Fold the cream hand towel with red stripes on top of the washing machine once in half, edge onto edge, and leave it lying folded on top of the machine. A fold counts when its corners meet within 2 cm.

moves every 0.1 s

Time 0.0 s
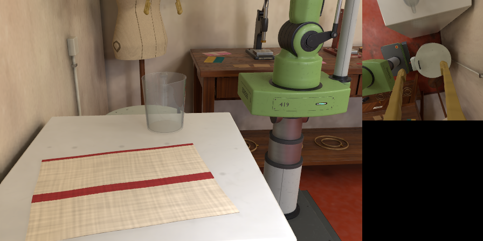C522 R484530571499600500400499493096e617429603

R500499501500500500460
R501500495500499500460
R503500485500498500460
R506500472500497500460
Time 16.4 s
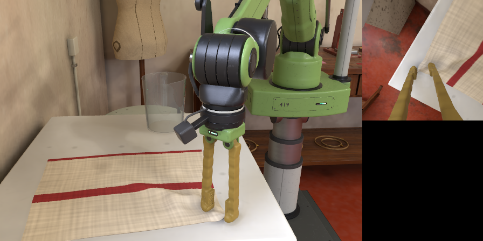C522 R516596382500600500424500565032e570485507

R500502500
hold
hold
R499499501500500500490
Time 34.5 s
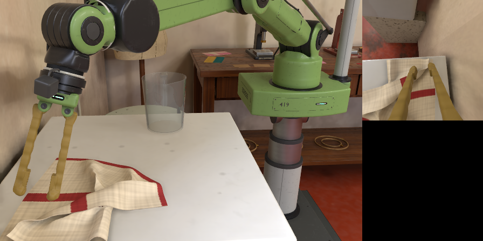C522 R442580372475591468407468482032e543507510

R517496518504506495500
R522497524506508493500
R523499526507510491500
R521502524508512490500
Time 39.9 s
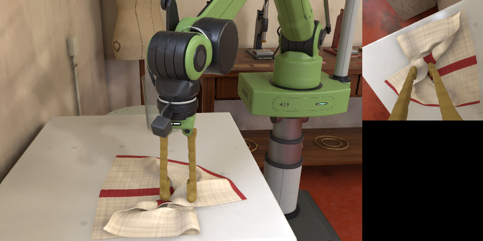C522 R500596395500600499401500511032e563482514

R540500506
R541500506
R538500505
R531500504
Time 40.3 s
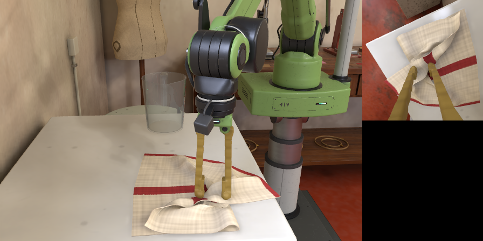C522 R516596397500600499401500511032e571474516

R522500503
R511500502
hold
R500500500
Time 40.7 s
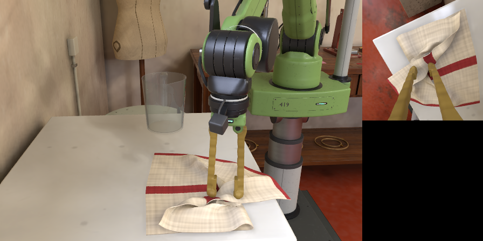C522 R520596397500600500401500511032e573472517

hold
R500498501500500500511
R500490501500500502500
R502481501500499505500
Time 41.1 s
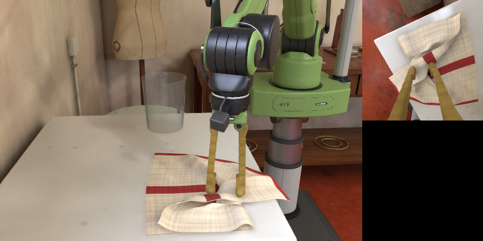C522 R520594397498600500401498511041e574471517

R504477501500499509500
R506481502500499513500
R510486502501499516500
R513489502501498518500
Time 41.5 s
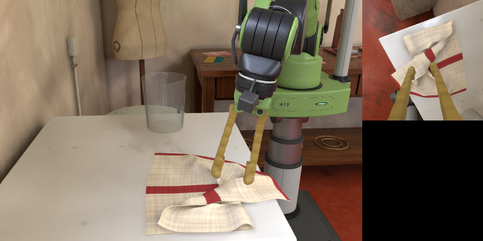C522 R524587398479598500403479509043e581465521

R516491502501498518500
R518491503500498518500
R520492504500498519500
R521493503501499519500
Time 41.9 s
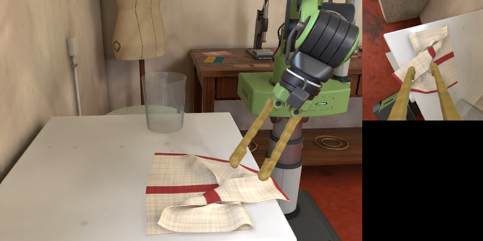C522 R532584399454589499411454506043e591461523

R521494503501499518500
R520495503501498518500
R519496503501498518500
R520498503501499518500
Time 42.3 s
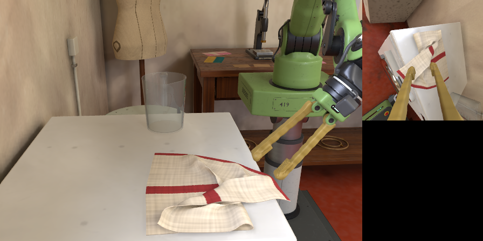C522 R540583399432574499426433504043e600460521

R522501503500499517500
R524503503500499517500
R525507503501499518500
R524509503501498518500
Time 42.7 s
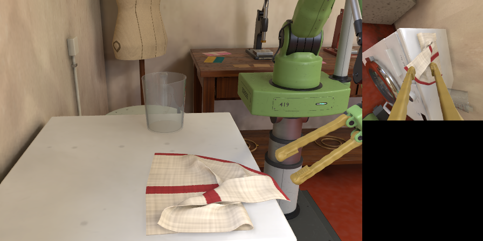C522 R551585400416554497446416502043e609465516

R522511503501498518500
R518512503501499518500
R513515501501499518500
R508515501501499517500
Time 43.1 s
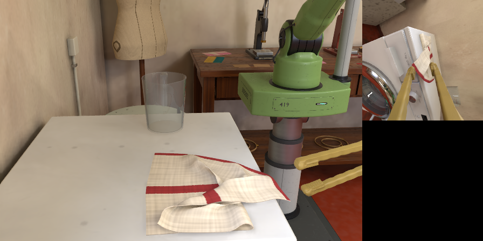C522 R558591401405530495470405500043e616475506

R503519501500499516500
R499521501500499515500
R498519501500499512500
R498513501500500508500
